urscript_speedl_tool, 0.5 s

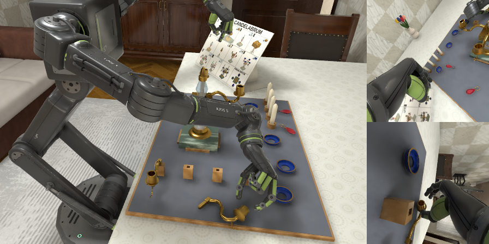R 174 563 507, -48 66 -58, 73 -7 -68, 40, tips 15 19 124, 24 74 125, 6 74 125, -10 40 66, -21 39 59. L 147 334 1114, 0 100 0, -84 0 54, 0, tips 21 -44 80, 17 -48 124, 6 -43 74, -10 -40 66, -22 -39 60. Base. Camera 616, 1 54 84, 100 -1 0

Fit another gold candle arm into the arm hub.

speedl(in_tool([0.002, -0.001, 0.006, 0.04, -0.02, 0.07]), a=5) # right
rq_move(148) # right
set_thumb([0.000, 0.000, 0.000]) # right
set_index([0.000, 0.000, 0.000]) # right
set_middle([0.000, 0.000, 0.000]) # right
set_ring([0.000, 0.000, 0.000]) # right
set_little([0.000, 0.000, 0.000]) # right
speedl(in_tool([-0.001, 0.000, 0.000, 0.00, 0.00, 0.00]), a=5) # left
rq_move(255) # left
set_thumb([0.000, 0.000, 0.000]) # left
set_index([0.000, 0.000, 0.000]) # left
set_middle([0.000, 0.000, 0.000]) # left
set_ring([0.000, 0.000, 0.000]) # left
set_little([0.000, 0.000, 0.000]) # left
set_base([0.000, 0.000, 0.000])
